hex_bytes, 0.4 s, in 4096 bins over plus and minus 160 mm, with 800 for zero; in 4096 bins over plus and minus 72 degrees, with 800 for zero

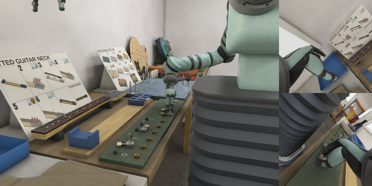R 137 313 986, 0 100 0, -28 0 -96, 18, tips 13 21 104, 18 53 105, 3 51 106. L -234 -71 633, 0 100 0, 94 0 -33, 47, tips 13 2 104, 12 -80 105, 5 -36 62. Base. Camera 329, 0 24 97, 100 0 0

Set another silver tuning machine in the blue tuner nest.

7F780A7E7800800800FD880D8DF7C57F37667D78067EC7EB80080080080080080069D800800800800800800800800800800800800
